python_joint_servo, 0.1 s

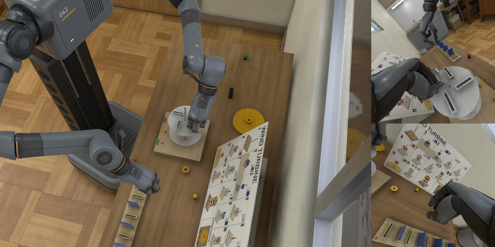R joints 14 73 -43 119 31 -45 51, 535 -275 157, 3 0 -100, 98 19 3, 11, tips 17 33 124, 25 61 124, 6 61 125, -13 40 66. L joints 37 34 -47 99 69 -60 -21, 541 -4 158, -6 -8 -100, -29 95 -6, 5, tips 17 -37 123, 25 -58 125, 6 -58 124, -14 -43 56. Torso joints 757. Base. Camera 904 -566 1337, -29 40 -87, 84 55 -2
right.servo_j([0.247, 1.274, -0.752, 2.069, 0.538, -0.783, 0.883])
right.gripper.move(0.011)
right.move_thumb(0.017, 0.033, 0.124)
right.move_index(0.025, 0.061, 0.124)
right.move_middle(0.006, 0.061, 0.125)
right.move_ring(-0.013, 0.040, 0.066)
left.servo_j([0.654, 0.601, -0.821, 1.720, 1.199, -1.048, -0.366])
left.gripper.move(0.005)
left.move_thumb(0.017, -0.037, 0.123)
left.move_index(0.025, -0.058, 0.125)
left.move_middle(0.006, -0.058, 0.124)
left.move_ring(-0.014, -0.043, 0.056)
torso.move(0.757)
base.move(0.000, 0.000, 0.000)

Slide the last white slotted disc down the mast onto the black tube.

right.servo_j([0.246, 1.274, -0.752, 2.070, 0.537, -0.783, 0.883])
right.gripper.move(0.012)
left.servo_j([0.651, 0.591, -0.829, 1.698, 1.198, -1.039, -0.378])
left.gripper.move(0.000)
left.move_thumb(0.019, -0.052, 0.116)
left.move_index(0.024, -0.049, 0.121)
left.move_middle(0.006, -0.050, 0.121)
left.move_ring(-0.013, -0.043, 0.056)
